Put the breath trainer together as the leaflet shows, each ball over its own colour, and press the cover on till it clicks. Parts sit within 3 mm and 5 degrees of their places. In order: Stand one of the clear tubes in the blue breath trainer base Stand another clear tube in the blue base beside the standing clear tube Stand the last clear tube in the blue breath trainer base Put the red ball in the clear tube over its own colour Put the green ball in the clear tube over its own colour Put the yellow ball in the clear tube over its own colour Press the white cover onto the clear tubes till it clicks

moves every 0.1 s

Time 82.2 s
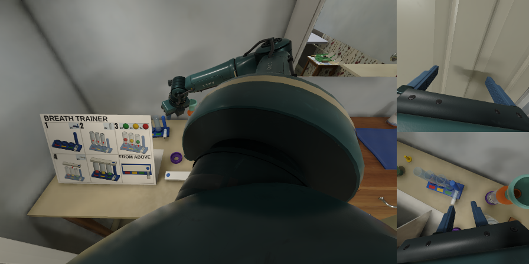C545 R473620389474590534581501559037e551539353 L385506153401507516516500599110e439572116 E435546

R556497493499512500500
R558498498499512500500e525464483
R558499503499511499503
R557504509499511499500
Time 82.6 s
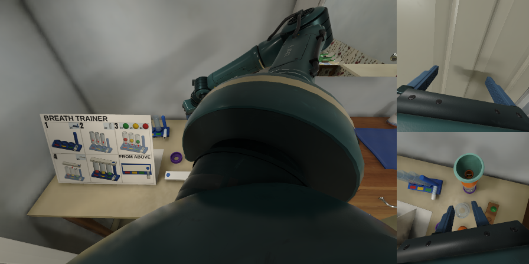C545 R496619389480591537590501544040e561524346 L385506153401507516516500599110e439572116 E435546

R555511512499511499500
R548524512500511500500
R539537509500510499500
R528546504499509499500
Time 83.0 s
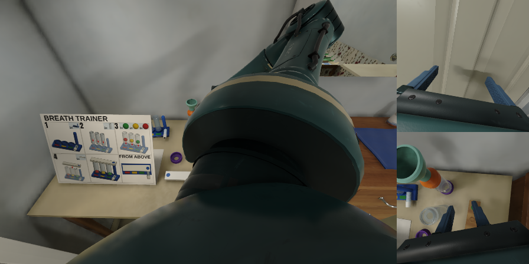C545 R515630394487591539595501530040e563522345 L385506153401507516516500599110e439572116 E435546

R522547502499509499504
R516539500500508499500
R512527500500506499500
R506514500500503500497
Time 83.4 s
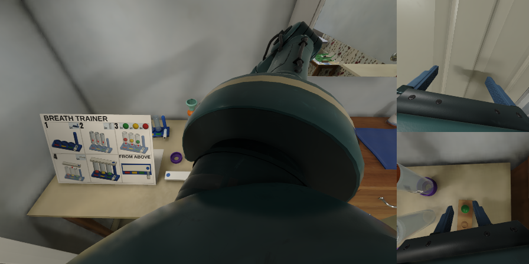C545 R522645394492591540598500520044e559531349 L385506153401507516516500599110e439572116 E435546

hold
hold
hold
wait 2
R501509500
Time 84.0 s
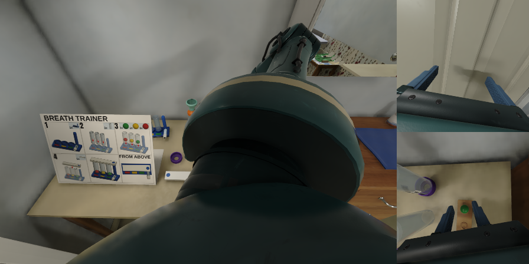C545 R522646394491591540598500520041e559532349 L385506153401507516516500599110e439572116 E435546

R501518499
R500522498500500499500
R500519498
R500511499
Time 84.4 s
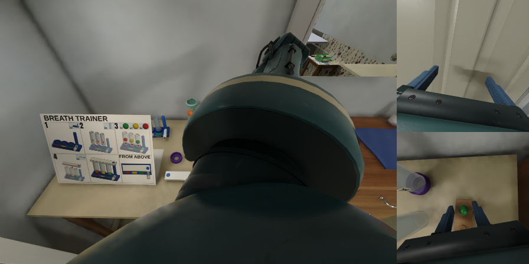C545 R522653394492591540598500520041e556537351 L385506153401507516516500599110e439572116 E435546

R500504499
hold
R500500500500500500460
R500500500500500500460
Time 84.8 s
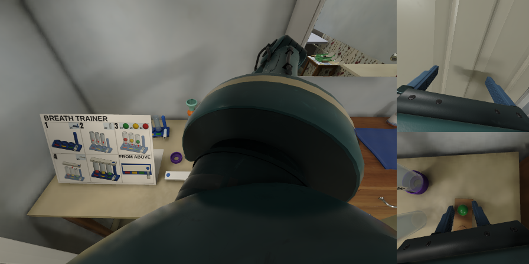C545 R522654393492591540598499520037e555538351 L385506153401507516516500599110e439572116 E435546

R500500500500500500463
hold
hold
hold
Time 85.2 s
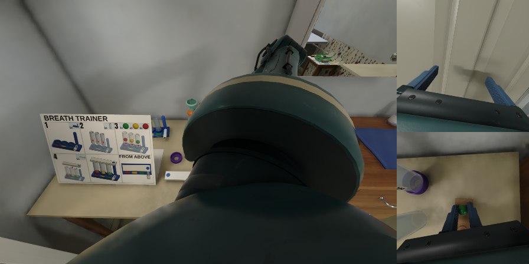C545 R522654393492591540598499520022e555538351 L385506153401507516516500599110e439572116 E435546

hold
hold
R498487501501499499500
R496473501501499498500
R489463501502500495500
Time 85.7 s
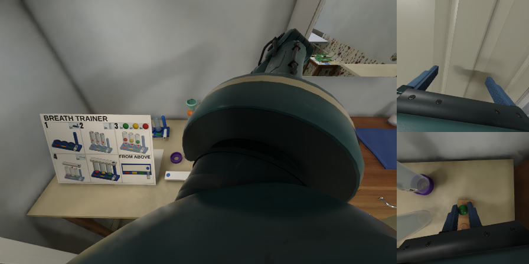C545 R521647394494591541598497521021e557535350 L385506153401507516516500599110e439572116 E435546

R482460503504499491500
R480460508505497491500
R482462512506495493500
R479463507506492497500
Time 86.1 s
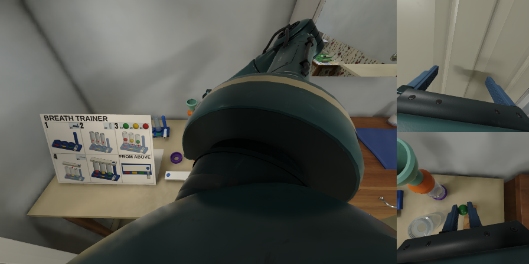C545 R513631397502588548596484525021e560529348 L385506153401507516516500599110e439572116 E435546

R471461498506490502500
R463463489503488507500
R458469484500487509500
R452476487498486509500
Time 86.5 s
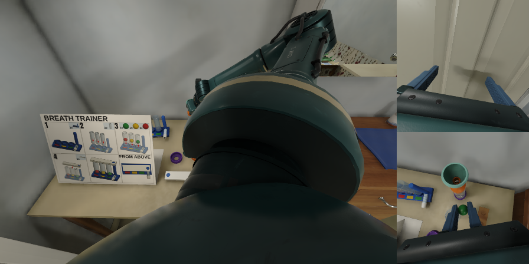C545 R497616392485586550591492541021e563525346 L385506153401507516516500599110e439572116 E435546

R449483493497487508500
R447492501496488506500
R447500506496489504500
R448506509497491502500
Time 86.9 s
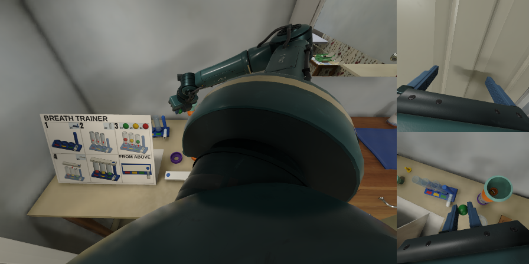C545 R475614392471587541583501556021e558532350 L385506153401507516516500599110e439572116 E435546

R449508511498493500500
R452512513498494498500
R454514515498494498500
R455515516499495497500e456532508
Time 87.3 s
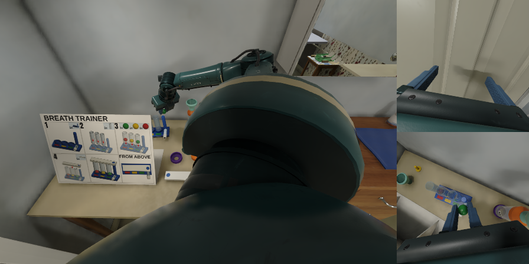C545 R455619398470589535577502563021e543547355 L385506153401507516516500599110e439572116 E435546

R458516515499495497500e456525505
R470518510e465519502
R484519506500499499500
R495513503
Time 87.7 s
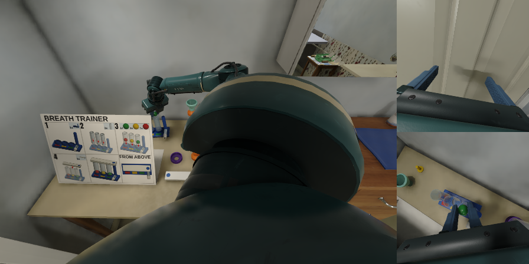C545 R444626401471590533575500566021e528556356 L385506153401507516516500599110e439572116 E435546

hold
hold
hold
hold
R500500500500500500514
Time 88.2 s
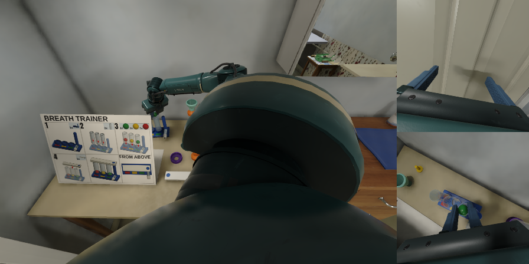C545 R444627402471590533575500566022e527557356 L385506153401507516516500599110e439572116 E435546

hold
hold
hold
hold
hold
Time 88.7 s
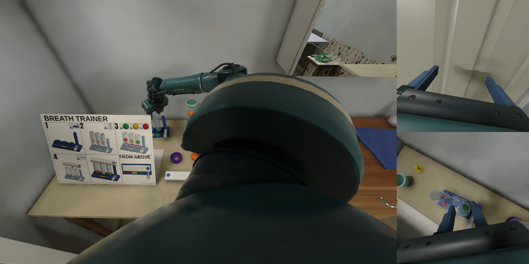C545 R444627402471590533575500566035e527557356 L385506153401507516516500599110e439572116 E435546

R507491497500501499500
R515482492499502498505
R530483482499503497500
R542492473498505495500
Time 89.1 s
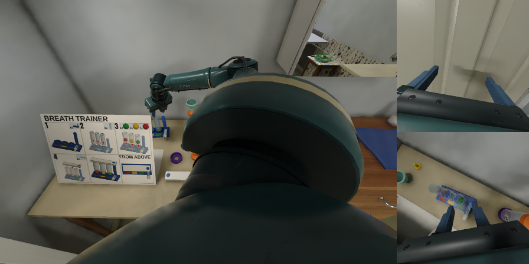C545 R453621397475591533577498564040e534552357 L385506153401507516516500599110e440572116 E435546

R549499471497506494500
R549500471497506494500
R550500471497506494500
R551499470497507494500
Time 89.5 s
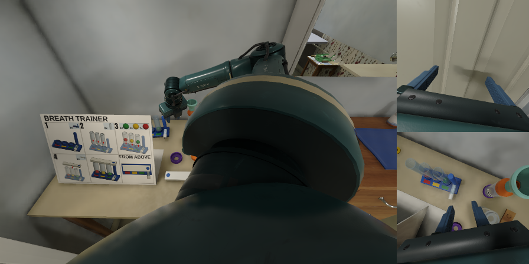C545 R473621384486594532582493557040e548542354 L385506153401507516516500599110e439572116 E435546

R553499470497507494500
R552502472497506494500
R550514476497505496500
R547526481496505498500e514485490
